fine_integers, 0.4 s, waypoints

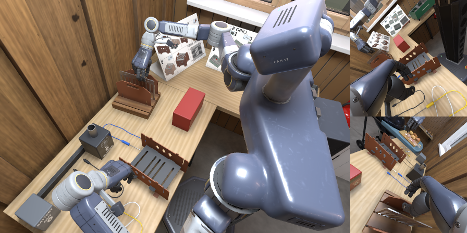R 495 -321 1087, 0 1 -100, 16 99 1, 23, tips 15 28 124, 24 66 126, 7 65 125, -10 41 66, -21 39 60. L 385 202 1090, -1 0 -100, 31 95 0, 22, tips 15 -28 124, 24 -66 125, 6 -65 125, -10 -40 66, -22 -39 59. Base. Camera 210 400 1793, 9 -60 -80, -97 -25 8
49482,-32135,108675,2451,31279,103,2260,1485,2784,12444,2364,6566,12569,662,6522,12527,-1000,4052,6578,-2126,3863,5956,38486,20237,109004,-4857,-30977,32,2208,1462,-2808,12413,2394,-6561,12504,593,-6472,12478,-990,-4044,6607,-2169,-3914,5927,0,0,0

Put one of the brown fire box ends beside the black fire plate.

55522,-41241,106388,1302,31336,-55,2257,1488,2792,12444,2359,6593,12574,664,6527,12525,-1007,4014,6532,-2108,3865,5963,38625,20291,109114,-4863,-30990,27,2169,1465,-2784,12404,2392,-6567,12502,591,-6478,12475,-994,-4061,6544,-2139,-3922,5885,-13,-5,0
